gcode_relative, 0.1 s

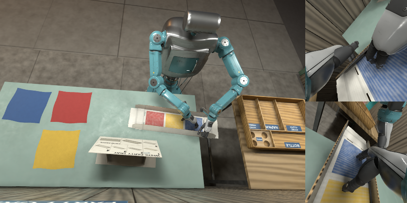R 545 78 815, 6 -1 -100, 42 91 2, 96, tips 16 -10 123, 21 106 124, 4 107 125. L 603 182 829, -2 1 -100, -99 14 2, 0, tips 64 -95 80, 24 -81 105, 5 -85 111. Base. Camera 960 -375 2076, -42 11 -90, 0 99 13

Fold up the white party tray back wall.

T2 G91 G1 X-2.2 Y0.6 Z-2.4 A0.3 B-0.5 C0.0 S0.0
